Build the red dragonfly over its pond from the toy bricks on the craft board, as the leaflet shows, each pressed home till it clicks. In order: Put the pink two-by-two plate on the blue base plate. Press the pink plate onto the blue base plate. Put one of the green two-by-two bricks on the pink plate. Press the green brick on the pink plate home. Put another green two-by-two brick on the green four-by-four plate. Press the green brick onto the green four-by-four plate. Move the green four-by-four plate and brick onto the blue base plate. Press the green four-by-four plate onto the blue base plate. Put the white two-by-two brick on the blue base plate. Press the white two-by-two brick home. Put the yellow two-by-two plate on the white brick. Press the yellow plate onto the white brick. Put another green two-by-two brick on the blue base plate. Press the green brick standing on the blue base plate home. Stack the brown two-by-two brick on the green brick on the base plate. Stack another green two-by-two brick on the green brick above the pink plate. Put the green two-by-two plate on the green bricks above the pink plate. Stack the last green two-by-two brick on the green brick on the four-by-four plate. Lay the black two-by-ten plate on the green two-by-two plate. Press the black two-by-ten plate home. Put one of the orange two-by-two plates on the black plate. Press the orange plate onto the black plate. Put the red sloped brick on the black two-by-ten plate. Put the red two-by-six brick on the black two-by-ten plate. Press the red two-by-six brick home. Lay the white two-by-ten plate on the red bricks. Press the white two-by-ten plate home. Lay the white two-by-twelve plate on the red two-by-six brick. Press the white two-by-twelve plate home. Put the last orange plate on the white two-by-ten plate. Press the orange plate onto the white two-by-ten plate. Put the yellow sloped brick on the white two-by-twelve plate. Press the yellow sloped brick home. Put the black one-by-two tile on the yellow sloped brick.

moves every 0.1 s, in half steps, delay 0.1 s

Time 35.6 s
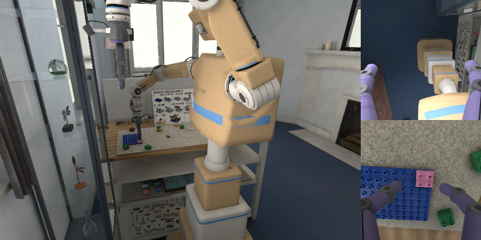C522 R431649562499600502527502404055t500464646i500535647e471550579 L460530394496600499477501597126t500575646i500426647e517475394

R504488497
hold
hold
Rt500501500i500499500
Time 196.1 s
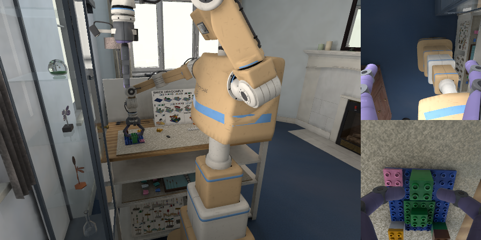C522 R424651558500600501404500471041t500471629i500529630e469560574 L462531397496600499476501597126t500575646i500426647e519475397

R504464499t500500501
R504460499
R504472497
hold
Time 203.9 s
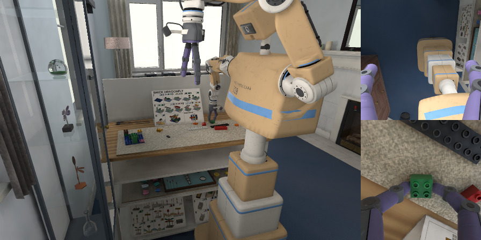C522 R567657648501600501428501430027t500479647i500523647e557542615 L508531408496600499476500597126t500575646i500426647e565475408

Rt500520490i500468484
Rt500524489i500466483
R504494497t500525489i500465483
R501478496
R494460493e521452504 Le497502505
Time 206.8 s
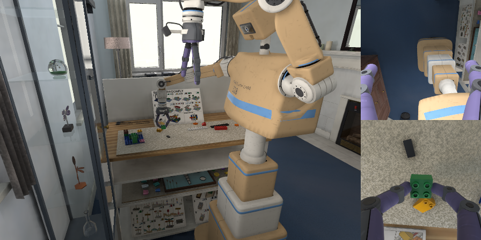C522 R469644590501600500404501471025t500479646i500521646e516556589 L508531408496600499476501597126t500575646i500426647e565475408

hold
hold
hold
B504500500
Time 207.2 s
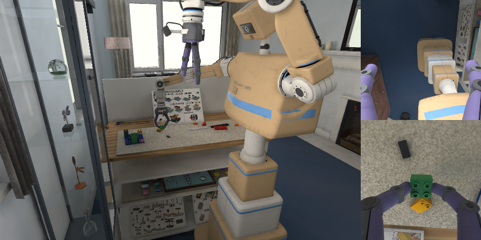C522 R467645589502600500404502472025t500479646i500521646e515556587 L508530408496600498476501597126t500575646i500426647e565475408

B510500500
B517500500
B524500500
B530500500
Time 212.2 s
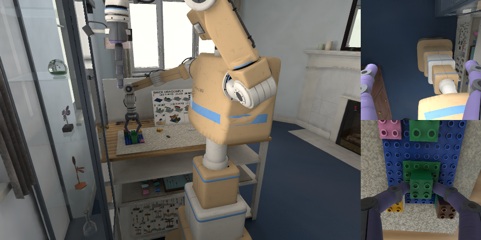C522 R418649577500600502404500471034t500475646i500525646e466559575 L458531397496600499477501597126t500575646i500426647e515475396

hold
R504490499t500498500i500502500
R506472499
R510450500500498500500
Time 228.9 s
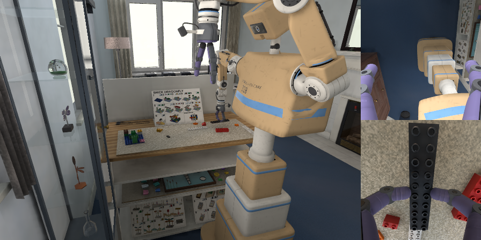C522 R578652632500600501533501405025t500479630i500520630e572529618 L520530411496600498476500597126t500575646i500426647e575475410

B530500500
B537500500
B542499500
B546499500
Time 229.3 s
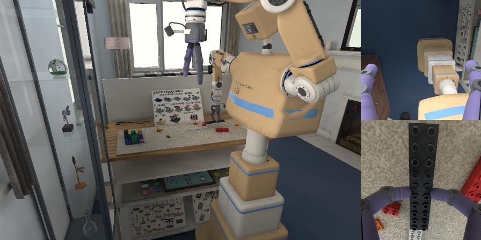C522 R566652629500600501533501405025t500479630i500520630e560529615 L508531408496600498476501597126t500575646i500426647e564475408

B548500500
B549500500
B546500500
B543500500
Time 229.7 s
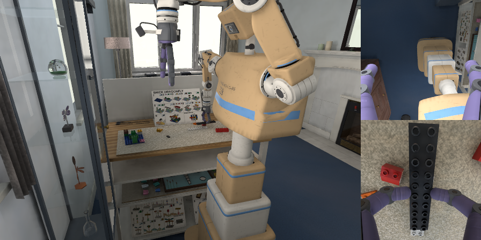C522 R547652624500600501533501405025t500479630i500520630e542529611 L488531404496600499477501597126t500575646i500426647e545475403

B538500500
B531499500
B523499500
B513500500
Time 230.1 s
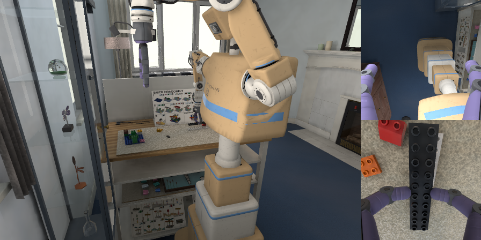C522 R532652621500600501533501405025t500479630i500520630e526529607 L473531400496600499476500597126t500575646i500426647e530475400

hold
hold
hold
hold
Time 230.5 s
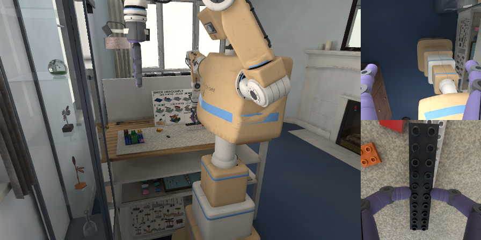C522 R529652620500600501533501405025t500479630i500520630e523529606 L470530399496600499476500597126t500575646i500426647e527475398

hold
hold
hold
hold
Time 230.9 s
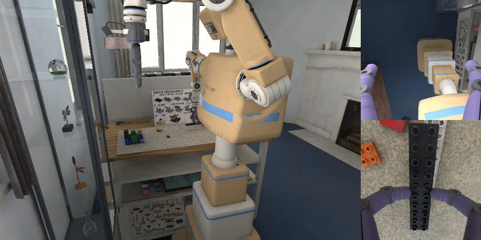C522 R528652620500600501533501405025t500479630i500520630e523529606 L470531399496600499477501597126t500575646i500426647e526475399

R479496488500490500500
R452494475500480500500
R429492464500472500500
R420490459500466500500
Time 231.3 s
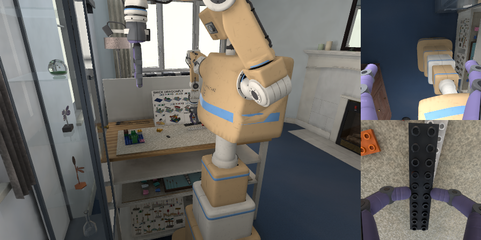C522 R523652618500600501539501408025t500479630i500520630e523528606 L470531399496600499477501597126t500575646i500426647e526475399

R411490455500462500500
R406488452500460500500
R404490451500460500500t500504498i500494498
R404490453500460500500
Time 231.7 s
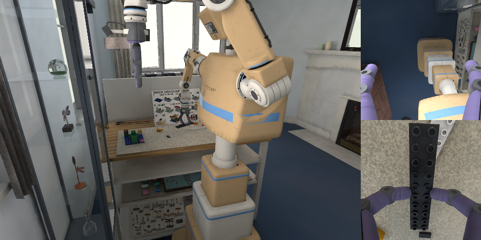C522 R505650609499600501562501421024t500479630i500520630e521528606 L470531399496600499477501597126t500575646i500426647e526475399

R404490453500462500500
R404488453500462500500t500503500i500496499
R506496501500502500500t500501502i500501502
Rt500499501i500500501
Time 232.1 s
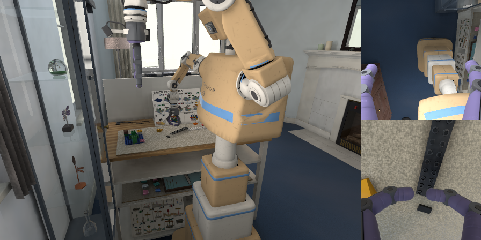C522 R484649599499600500581501442014t500483628i500514628e515535605 L470531399496600498477501597126t500575646i500426647e526475399

Rt500501500i500497500
Rt500504498i500493497
R502498500
Rt500497502i500506502
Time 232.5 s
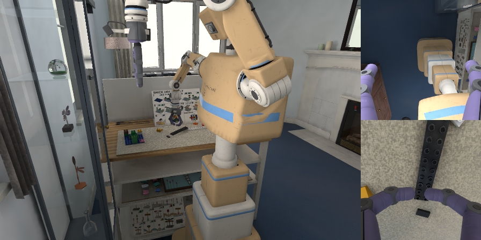C522 R490649602499600501577501436009t500485629i500511629e517532606 L470530399496600499476500597126t500575646i500426647e526475399

R502490500t500484502i500520503
R504480499t500483503i500521503
R504472497i500514501
R504468497
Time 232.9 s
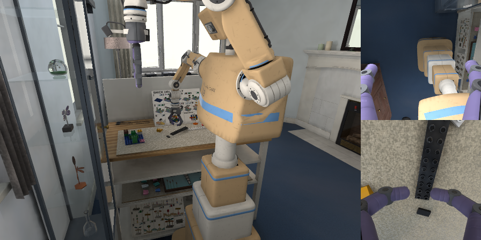C522 R489648602499600501577501436033t500474630i500524630e517531606 L470531399496600499477501597126t500575646i500426647e526475399

R504474499
hold
Rt500500499
hold
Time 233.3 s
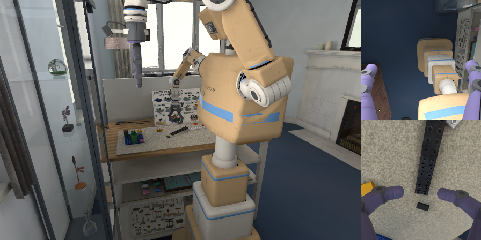C522 R490643602499600501576501436044t500469631i500530631e519527606 L470531399496600499477500597126t500575646i500426647e526475399

hold
R508508500500502500500
R515526503500506500500
R522544506500510502500
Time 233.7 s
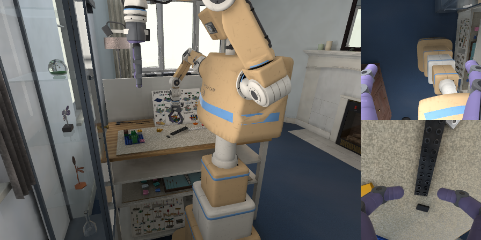C522 R490645602499600500576501435044t500469630i500530631e519528606 L470531399496600499477500597126t500575646i500426647e526475399

R528556506500514502500
R526556507500514500500
R521552504502512500500
R515542501
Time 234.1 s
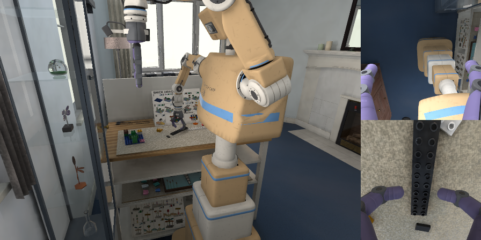C522 R495657604500600500570500428044t500469630i500530631e516535606 L470531399496600499477500597126t500575646i500426647e526475399

R510532500
R504518499500500502500
hold
hold
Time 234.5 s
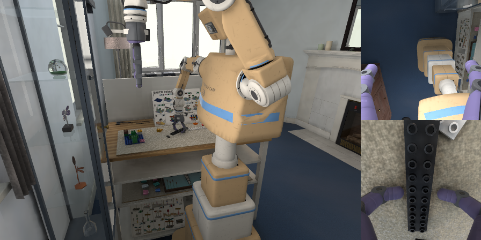C522 R496663604499600501568501427044t500469630i500530630e514541605 L470531399496600499477500597126t500575646i500426647e526475399

hold
Rt500510500i500492501
Rt500513500i500489501
Rt500512500i500488501
Rt500500501i500498500
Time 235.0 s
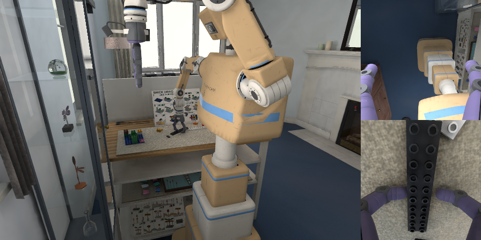C522 R497663604499600501568501427032t500477630i500525630e514541605 L470531399496600499477500597126t500575646i500426647e526475399

Rt500496499i500498499
Rt500499498i500495497
Rt500501498i500494497
Ri500495498
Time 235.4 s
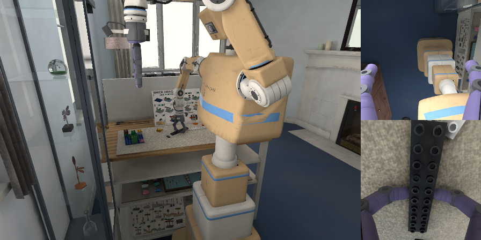C522 R497663604499600501568501427029t500477629i500523629e514541605 L470531399496600499477501597126t500575646i500426647e526475399

R502494500t500504500i500493499
R502486500
R502474500t500505499
R495462495500498500500i500493498
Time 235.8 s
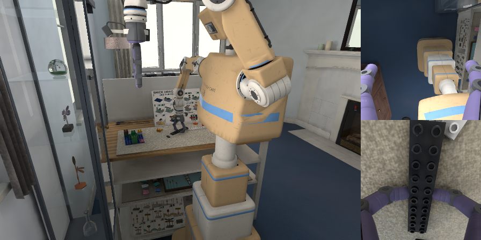C522 R496662604499600501568501427027t500477629i500521630e514540605 L470531399496600499477501597126t500575646i500426647e526475399

R477454486500492500500t500505498
R456456476500482500500t500505498i500492497
R430464468500470500500
R412476459500462500500
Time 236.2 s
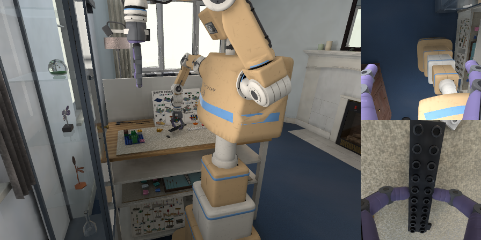C522 R492654602499600501573502431027t500478629i500521630e515535606 L470531399496600499477501597126t500575646i500426647e526475399

R405482456500460500500
R405484456500460500500
R403484455500460500500
R405486454502460500500
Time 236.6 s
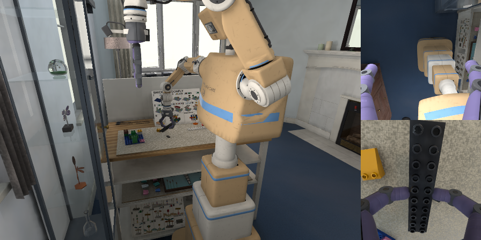C522 R472651593498600500589502454027t500478629i500521630e509543604 L470531399496600498477501597126t500575646i500426647e526475399

R405486454502460500500e428550460
R405484454502460500500e425542452
R403482455502460500500
R406486452502460500500
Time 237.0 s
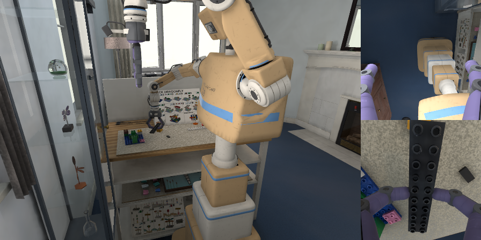C522 R451648584499600500598501481027t500478629i500521630e497552597 L470531399496600498477501597126t500575646i500426647e526475399

R407486454500460502500
R411486455500460502500
R416486460502464502500
R430488466502470502500
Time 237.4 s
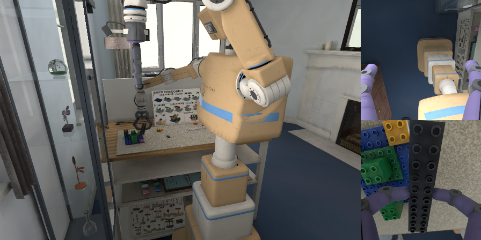C522 R431646574499600499599501510027t500478629i500521630e480557582 L470531399496600498477501597126t500575646i500426647e526475399

R448498474502478502500
R468506484502486502500
R486504491
R497498496
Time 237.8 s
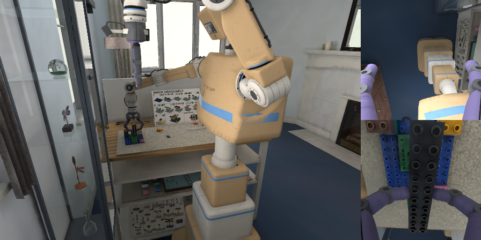C522 R419646568500600499596501527027t500478629i500521630e469557566 L470531399496600498477501597126t500575646i500426647e527475399

hold
hold
R508496488496494499500
R510498481489490498500
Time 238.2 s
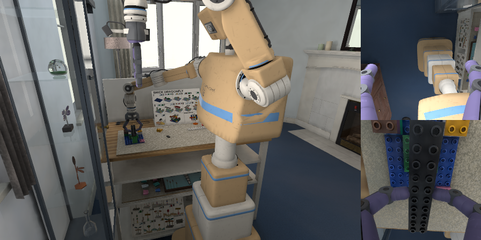C522 R418646568499600500596501528027t500478629i500521630e468557564 L470530399496600498477501597126t500575646i500426647e527475399

R509506484
R509516492496498499500e489510466
R507518496e488512464
R506510499
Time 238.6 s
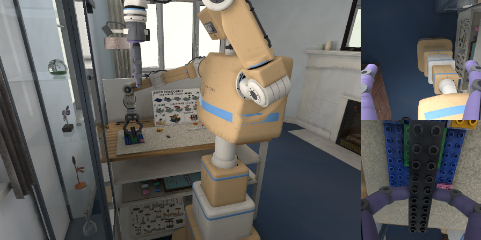C522 R418649566501600495595501532027t500478629i500521630e467558560 L470530399496600499477501597126t500575646i500426647e527475399

R508504498
hold
hold
hold
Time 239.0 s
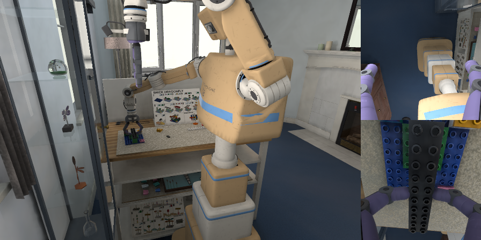C522 R418650566501600494595501532027t500478629i500521630e466559557 L470530399496600499477500597126t500575646i500426647e527475399

Rt500504499i500494498
Rt500501500i500498500
Rt500499500i500501500
Rt500497500i500503500
R505494497t500495500i500505500
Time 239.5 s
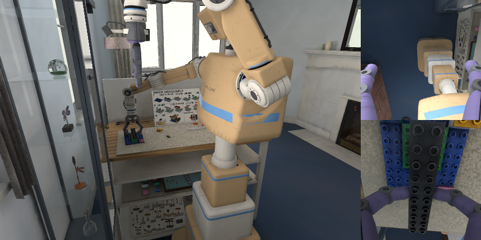C522 R418650566501600494595501532028t500477630i500522630e466559557 L470531399496600499477501597126t500575646i500426647e527475399

R505494497t500493501i500507500
Rt500495500i500505500
Rt500498500
hold
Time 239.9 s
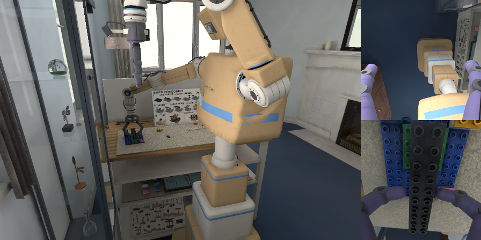C522 R418651566501600494595501532041t500471630i500528630e466559557 L470531399496600499477501597126t500575646i500426647e527475399

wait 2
R508490498
R508484498
R508480498
R507478496
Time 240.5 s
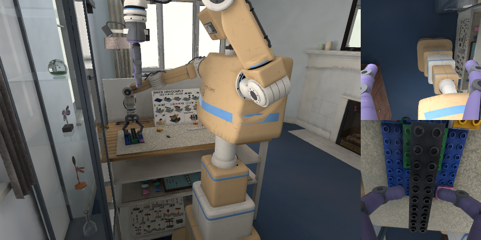C522 R418649566501600494595501532042t500470630i500529630e466558558 L470530399496600499477500597126t500575646i500426647e527475399

hold
R507490496
hold
hold
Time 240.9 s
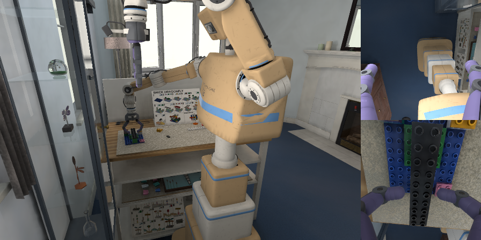C522 R418647566501600494595501532042t500470630i500529630e467557561 L470530399496600499477501597126t500575646i500426647e527475399

hold
hold
R507494496
R509494496
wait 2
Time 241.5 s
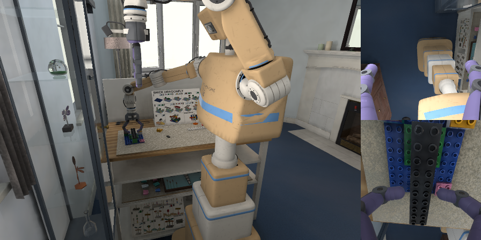C522 R418647566501600494595501532042t500470630i500529630e467557563 L470530399496600499477501597126t500575646i500426647e527475399

hold
R505484497
R505472497
R506462499
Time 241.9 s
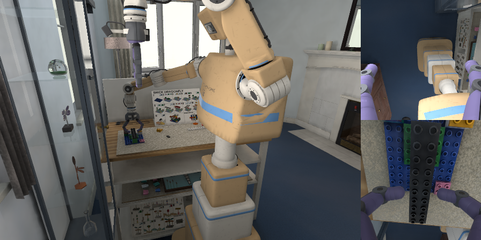C522 R418646566501600494595501532042t500470630i500529630e468556564 L470531399496600499477501597126t500575646i500426647e527475399

R508460498e502474518
R508474498e500480508
hold
hold
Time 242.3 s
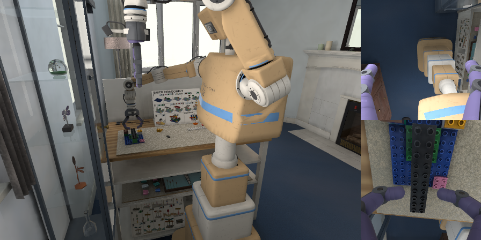C522 R419640566500600495595501532042t500470630i500529630e469552568 L470530399496600499476501597126t500575646i500426647e527475399

hold
R505496497
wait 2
R504496497
hold
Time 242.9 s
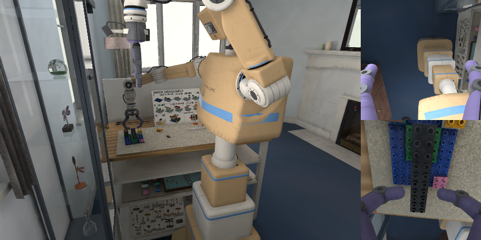C522 R419640566501600494595501532042t500470630i500529630e469552568 L470530399496600498477501597126t500575646i500426647e527475399

hold
hold
Rt500498502i500501502
Rt500489510i500511510
Rt500474516i500527516
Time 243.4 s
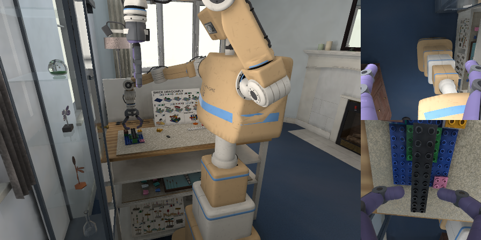C522 R418640566501600494595501532045t500469631i500530632e468552568 L470530399496600499477501597126t500575646i500426647e527475399

Rt500467514i500534514
R505496497t500471507i500528507
Rt500481500i500516501
Rt500490498i500510499
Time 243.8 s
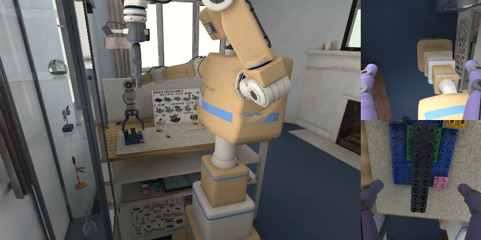C522 R418640565501600494595501532118t500432648i500567648e468552568 L470530399496600499477501597126t500575646i500426647e527475399

Ri500505499
hold
Rt500504500i500495500
Rt500514500i500488500
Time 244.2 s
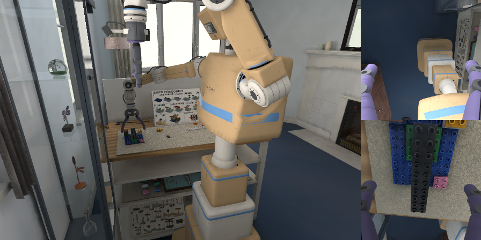C522 R418640565501600494595501532126t500426646i500573647e468552568 L470530399496600499477501597126t500575646i500426647e527475399

Ri500488500
Rt500510500i500489500
Rt500506500i500489500
Rt500505500i500489500
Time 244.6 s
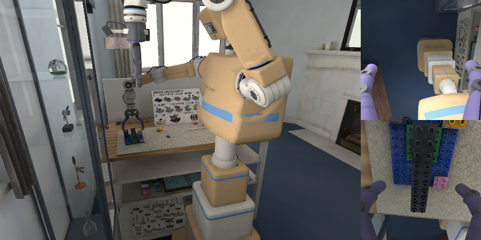C522 R418640565501600494595501532102t500441646i500559647e468552568 L470530399496600499477501597126t500575646i500426647e527475399

Rt500505500i500489500
Rt500506500i500489500
Rt500507500i500489500
Rt500508500i500489500
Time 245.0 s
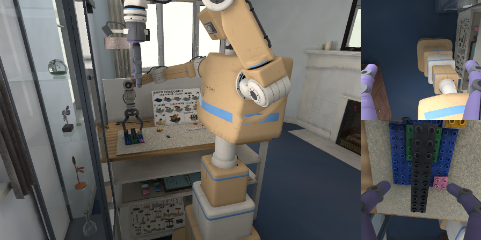C522 R418640565501600494595501532081t500448646i500545647e468552568 L470530399496600499477501597126t500575646i500426647e527475399

Rt500508500i500488500
Rt500508500i500488500
Rt500508500i500488500
Rt500510500i500489500
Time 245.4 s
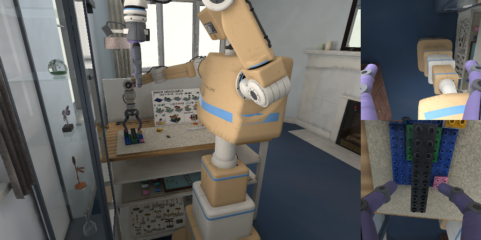C522 R418640565501600494595501532057t500458646i500532647e468552568 L470530399496600499477501597126t500575646i500426647e527475399

Rt500512500i500494500
Rt500512500i500496500
hold
Rt500505499i500489497
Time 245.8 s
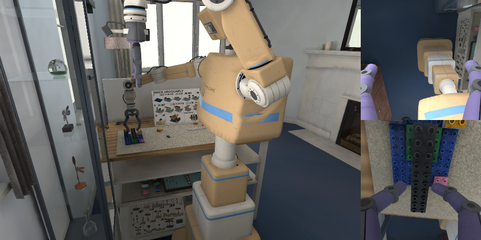C522 R418640565501600494595501532035t500472646i500523647e468552568 L470530399496600499477501597126t500575646i500426647e527475399

Rt500504500i500499500
Rt500506499i500493498
Rt500502500i500504501
hold
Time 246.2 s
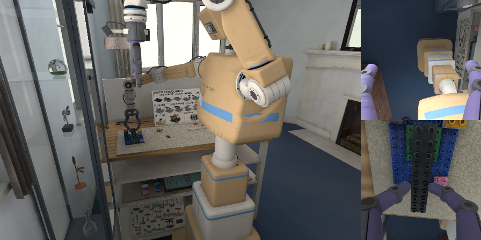C522 R418640565501600494595501532023t500478646i500518646e468552568 L470530399496600499477501597126t500575646i500426647e527475399

hold
Rt500504500i500496500
Ri500495500
Rt500504500
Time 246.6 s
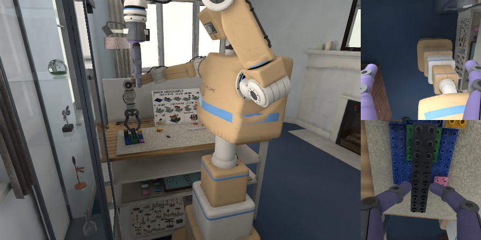C522 R418640565501600494595501532023t500479646i500519646e468552568 L470530399496600499477501597126t500575646i500426647e527475399

Rt500504500i500495500
Rt500504500i500495500
Rt500504500i500495500
Rt500504500i500496500
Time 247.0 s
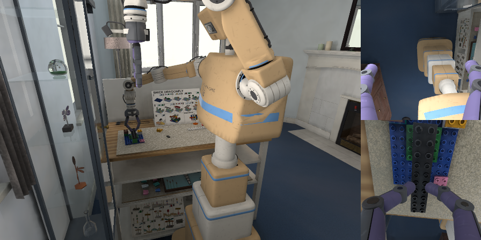C522 R418640565501600494595501532012t500485646i500513646e468552568 L470530399496600499477501597126t500575646i500426647e527475399

Rt500504500
Rt500501500i500497499
Rt500506498i500490496
Rt500501500i500498499
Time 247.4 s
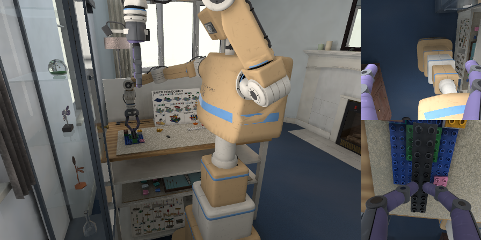C522 R418640565501600494595501532005t500488646i500509646e468552568 L470530399496600499477501597126t500575646i500426647e527475399

Rt500505498i500493497
Rt500499500i500501501
Rt500503499i500496499
Rt500499501i500504502
R508498490502500500500i500504502
R515500474506502501500t500499501
